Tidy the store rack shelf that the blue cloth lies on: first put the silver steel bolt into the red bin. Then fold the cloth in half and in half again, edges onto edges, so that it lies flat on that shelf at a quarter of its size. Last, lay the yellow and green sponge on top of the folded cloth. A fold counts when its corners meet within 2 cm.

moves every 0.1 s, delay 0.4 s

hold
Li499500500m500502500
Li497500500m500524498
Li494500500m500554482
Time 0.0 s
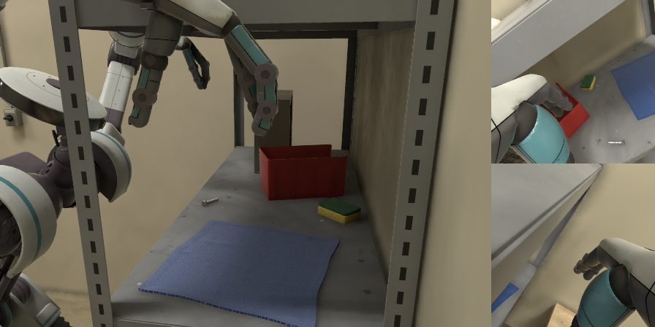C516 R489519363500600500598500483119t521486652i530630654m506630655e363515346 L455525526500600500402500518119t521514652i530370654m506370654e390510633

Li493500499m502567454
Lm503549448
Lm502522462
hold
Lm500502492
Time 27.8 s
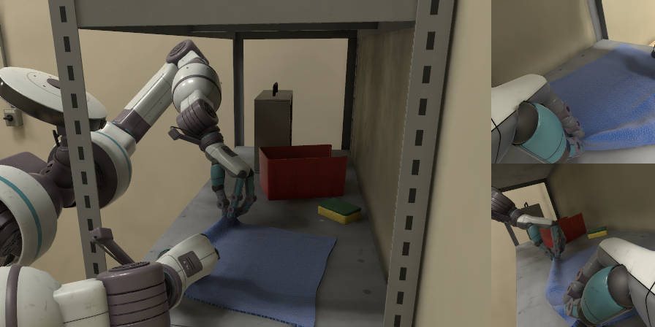C516 R470597415466559573581479555000t521552653i531563655m506583653e363575321 L493597475496598479411506545000t522453654i532435656m506434652e451513608

Ri497492495
Rt506509496i497493496m500501500
Rt505502499i498498498m500503501
R499501500t505498501i500500499m500503501
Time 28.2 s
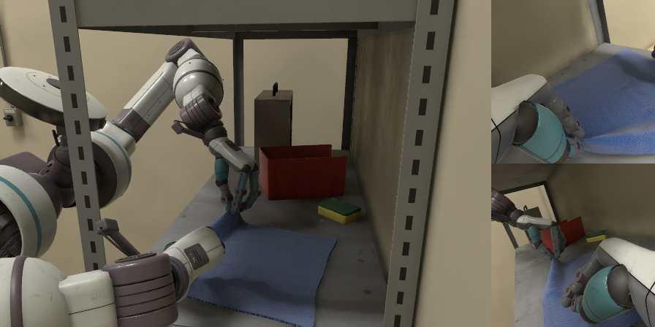C516 R472594414466559573581479555000t517562649i532558653m506580652e365574321 L495594474496598479411506545000t522453654i532435656m506434652e450512608

R497500501t504484503i501512502m500505501
R495500501500499500500t503472504i503524503m500506501
R493500501500498500500t501465504i503530504m500506501
R492501502500498500500t502474502i500521501
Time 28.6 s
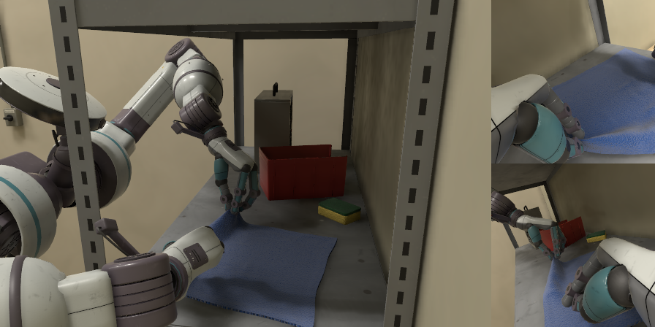C516 R472594414466559573581479555000t516563648i531559653m506581653e364574321 L495594474497598479411506545000t522453654i532435656m506434652e450512608

R492503502500498500500t502487500
R492504502500498500500i498502499
R492505502500498500500
R492505502500498500500t501500501i499500500
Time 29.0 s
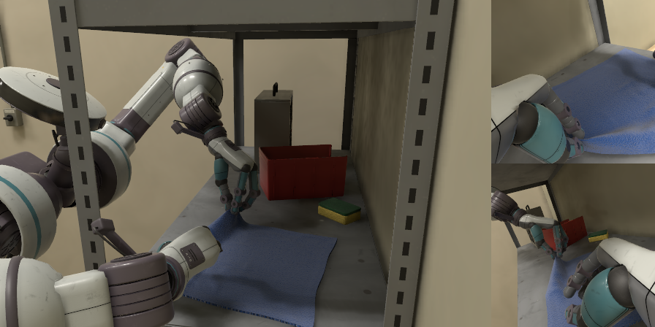C516 R470594414465559573580479556024t518539652i533580656m506587654e363575321 L495594474497598479411506545000t522453654i532435656m506434652e450512608

R493506501i499500500
R495506501500499500500t501501501
R496506501i499500499
R497505501500499500500t501500500
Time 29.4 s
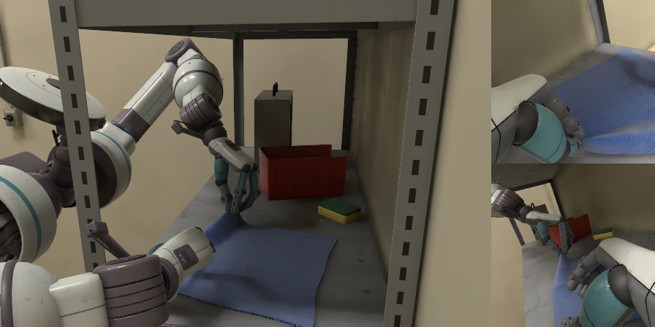C516 R466595415463559572579479558041t520527652i531589655m506589654e362577321 L495594474497598479411506545000t522453654i532435656m506434652e450512608

R498504501
hold
hold
hold
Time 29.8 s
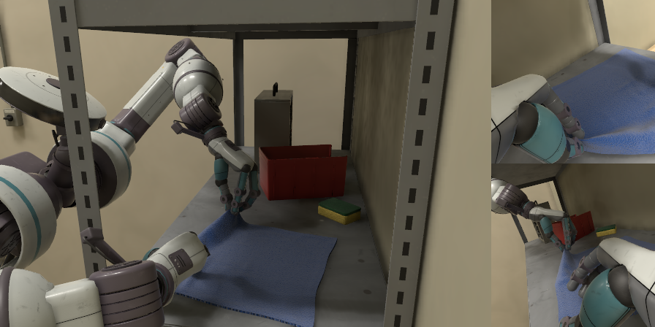C516 R464598416462559571578479559041t521527653i530589655m506589654e360580320 L495594474497598479411506545000t522453654i532435656m506434652e450512608

R500502500
R500505500
R500506500
R500505500
R500505500
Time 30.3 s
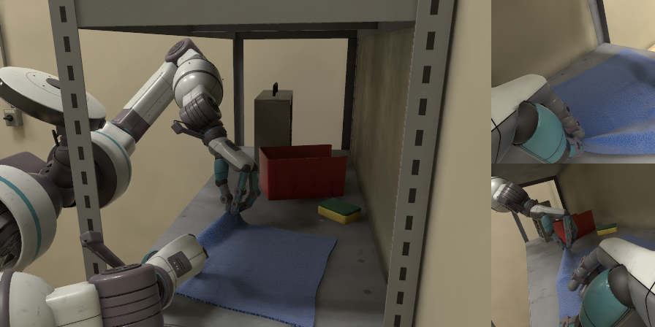C516 R463599416462559571577479560041t521527653i530589654m506589654e360580320 L495594474497598479411506545000t522453654i532435656m506434652e450512608

R500506500
R500506500
R500505500
R500503500t498499500
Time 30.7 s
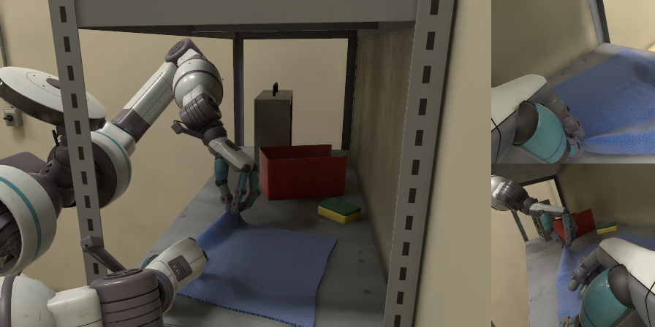C516 R463601416462559571577479560041t521527653i530589654m506589654e360580320 L495594474497598479411506545000t522453654i532435656m506434652e450512608

Rt497499500
Rt496498500
hold
Rt495498500
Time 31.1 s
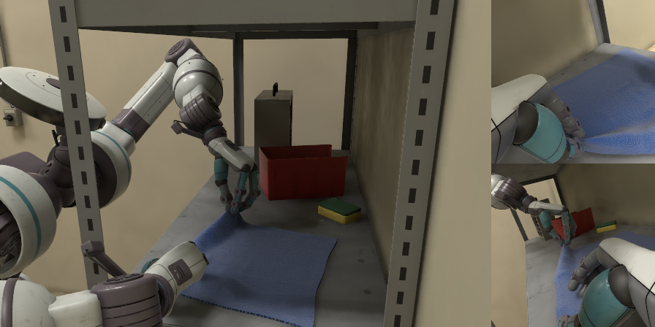C516 R463602416461559571577479560040t524528653i530589654m506589654e360580320 L495594474497598479411506545000t522453654i532435656m506434652e450512608

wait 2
Rt497502500i500498500m500497500
R501503501501502498500t498503500i500496500m500496500
R501502502502503497500t498504500
R501502502502502497500t498503500i500497500m499495500
R502502502502502498500t498503500i500497500m499496500
R503502503502502498500i500497500m500495500
R502502502502502498500t497503500i500497500m500495500
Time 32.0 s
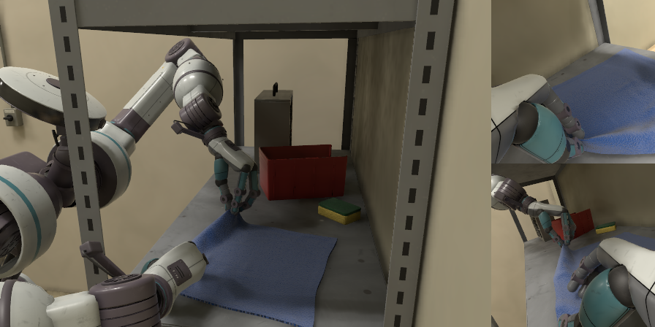C516 R463602416464559572578477558035t524530653i530586654m506587654e360581320 L495594474497598479411506545000t522453654i532435656m506434652e450512608

R502502502502502497500t497503500i500497500m500496500
R502502502502502497500i500497500m500496500
R502502502502503497500t498503500i500497500m500496500
R502502502501503497500t498503500i500497500m500496500
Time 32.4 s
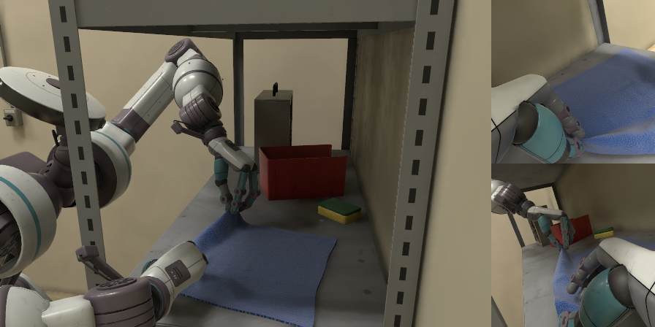C516 R464602417467558575579473555027t524534653i530583654m506581654e358584320 L495594474497598479411506545000t522453654i532435656m506434652e450512608

R502501502501502497500i500497500m500496500
R503501502501501498500t498503501i500496501m500497501
R503501502m499497501
R503501502t498503500i500495500m499497501
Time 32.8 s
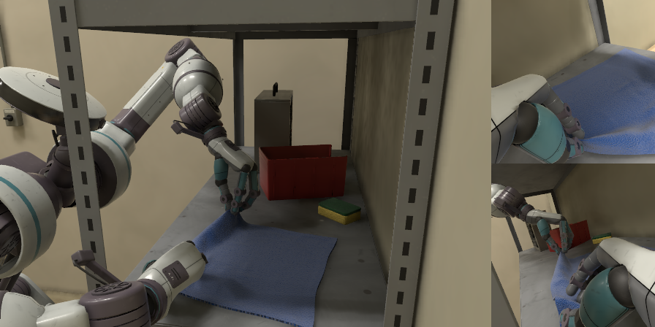C516 R465602418472557577579468552019t524538653i530579654m506576654e357586320 L495594474497598479411506545000t522453654i532435656m506434652e450512608

Rt498505500i500493500m500496501
R502502501t499506500i500493500m500496501
Ri500494500m500495500
Rt500506500i500492500m500501500
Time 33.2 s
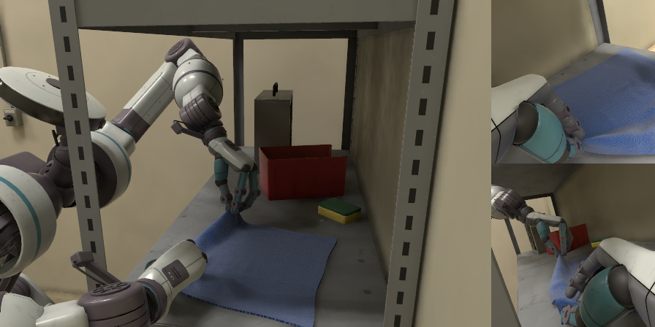C516 R466602419475557578579466550011t523542654i530575655m506571654e356587320 L495594474497598479411506545000t522453654i532435656m506434652e450512608

Rt500507499i500492499
Ri500492498
Rt501513496i499490497m500494499
Rt502522492i499485494m500491498
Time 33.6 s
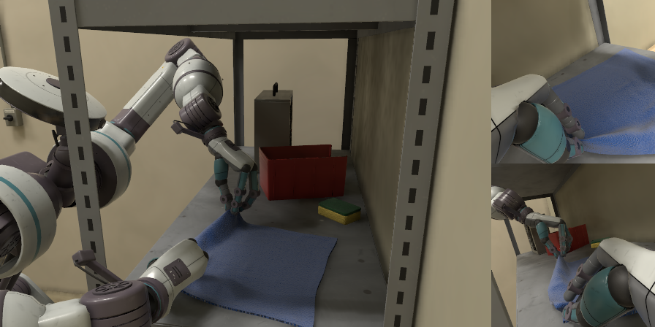C516 R467602419475557578579465550002t521546654i530569656m506568655e357586320 L495594474497598479411506545000t522453654i532435656m506434652e450512608

Rt503528489i498481492m500489496
R501500500t503529489i499480492
R503496499t503528489
R506490497e505496499
R508485496m501491496e507497499
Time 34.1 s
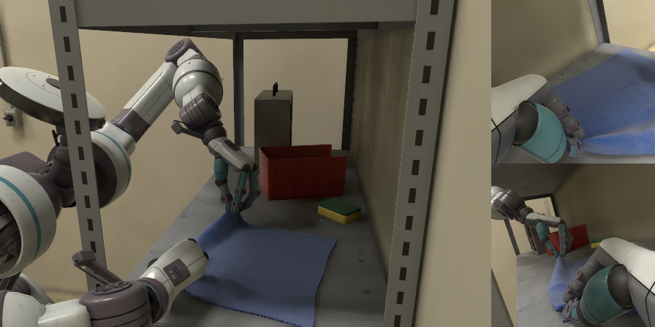C516 R467602419475557578579465550000t521547654i530566656m506568655e357586320 L495594474497598479411506545000t522453654i532435656m506434652e450512608

R510483496i497489495e508499500 Le501502500
R511482496e511497499
R511484495e510497499
R507491497i497488494e507499499
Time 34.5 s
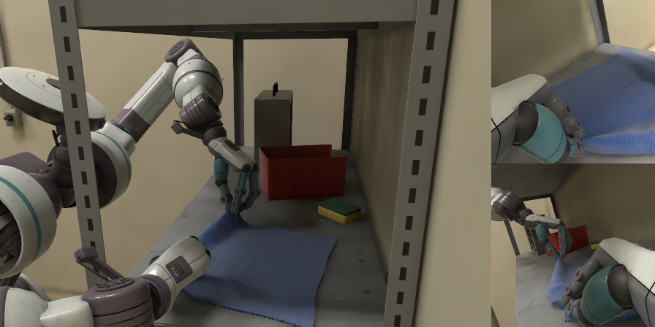C516 R468600418475557578579466550000t520550653i532559654m505567655e358585320 L495594474497598479411506545000t522453654i532435656m506434652e450513608

hold
hold
hold
L500500500
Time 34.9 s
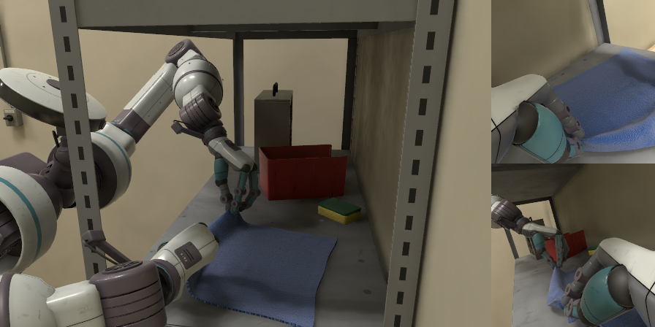C516 R472593416475557578579466551000t520550653i532559654m506567655e362584320 L495594474497598479411506545000t522453654i532435656m506434652e451513608

R501499499500502501500 L502499499499499500500
R505496497498504502500 L507495498498499499500
R509493493496507502500 L512491496497498499500
R513491491494510503500 L519488495495497498500
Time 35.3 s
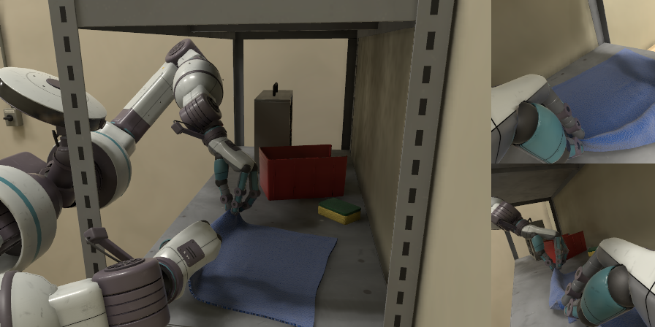C516 R473592416475557578579466550000t520550653i531560654m506567655e362584320 L495594474497598479411506545000t522453654i532435656m506434652e451513608

R517490489493513504500 L523488493494497497500
R521489487493515505500 L527489492494496497500
R524490486493516505500 L529491491494496497500
R526492486493516505500 L530494490494497497500e513508495
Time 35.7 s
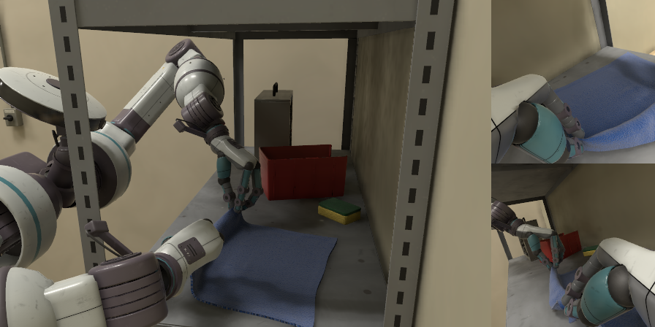C516 R475591415478559578583469547000t520550653i531560654m506567655e362584320 L497592473498597477410508544000t522453654i532435656m506434652e451513608

R527494486493516505500 L530497490494497497500e522519498
R530496486493516506500 L532500490494497497500e525523499
R532499486493516506500 L532504491494497497500e521518495
R532503486493516506500 L530508491495497497500e518514492
